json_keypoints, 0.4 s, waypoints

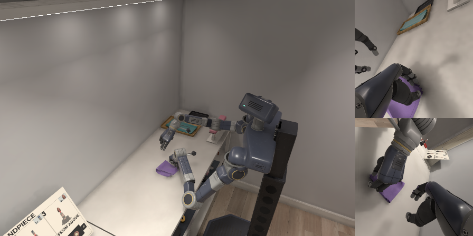R 616 -21 135, 34 0 -94, 0 100 0, 40, tips 15 19 124, 24 74 125, 6 74 125, -10 40 66, -21 39 60. L 499 15 24, 0 0 -100, -64 77 0, 20, tips 15 -29 125, 24 -64 125, 6 -64 126, -10 -40 66, -21 -39 60. Base. Camera -29 1184 1179, 36 -78 -51, -90 -43 2
{"right": {"points": [574.9, -21.0, 248.0, 615.9, -50.6, 135.1, 615.9, 9.2, 135.3], "thumb": [15.0, 19.4, 124.3], "index": [23.7, 74.0, 125.2], "middle": [6.3, 74.4, 125.2], "ring": [-9.9, 39.9, 65.8], "little": [-21.2, 39.3, 59.5]}, "left": {"points": [499.1, 15.1, 144.5, 485.6, 30.5, 24.5, 511.6, -0.4, 24.4], "thumb": [15.1, -29.0, 124.5], "index": [23.6, -64.3, 125.1], "middle": [6.3, -64.4, 125.6], "ring": [-9.8, -40.5, 65.8], "little": [-21.4, -39.1, 59.7]}, "base": [0.0, 0.0, 0.000]}

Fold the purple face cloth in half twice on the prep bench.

{"right": {"points": [574.8, -20.9, 248.0, 615.9, -50.5, 135.2, 615.9, 9.3, 135.3], "thumb": [14.9, 19.5, 124.3], "index": [23.2, 75.0, 125.2], "middle": [6.5, 73.6, 125.4], "ring": [-9.9, 39.8, 65.8], "little": [-21.0, 39.3, 59.5]}, "left": {"points": [498.1, 13.3, 136.6, 484.7, 28.8, 16.7, 510.7, -2.2, 16.6], "thumb": [15.4, -29.0, 123.9], "index": [23.4, -65.1, 124.9], "middle": [6.3, -64.6, 125.7], "ring": [-9.8, -40.3, 65.5], "little": [-21.1, -39.1, 59.0]}, "base": [-0.1, 0.1, 0.000]}
